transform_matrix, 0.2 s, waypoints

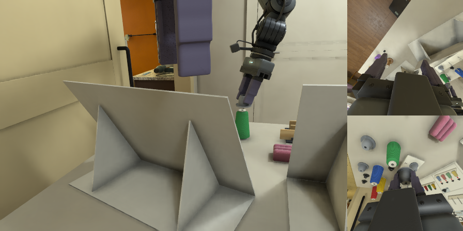R 20 -452 150, 38 2 -93, -6 100 -1, 31. L 319 -26 330, 0 0 -100, 0 -100 0, 94. Base. Camera 382 242 355, -18 -93 -31, -98 21 -6
right matrix: -0.924 -0.063 0.376 0.020 -0.060 0.998 0.018 -0.452 -0.377 -0.006 -0.926 0.150; gripper: 0.031
left matrix: 1.000 0.000 0.000 0.319 0.000 -1.000 0.001 -0.026 0.000 -0.001 -1.000 0.330; gripper: 0.094
base: 0.000 0.000 0.000

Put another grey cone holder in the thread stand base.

right matrix: -0.909 -0.193 0.370 0.071 -0.178 0.981 0.075 -0.453 -0.377 0.002 -0.926 0.162; gripper: 0.000
left matrix: 1.000 0.000 0.000 0.320 0.000 -1.000 0.000 -0.026 0.000 0.000 -1.000 0.330
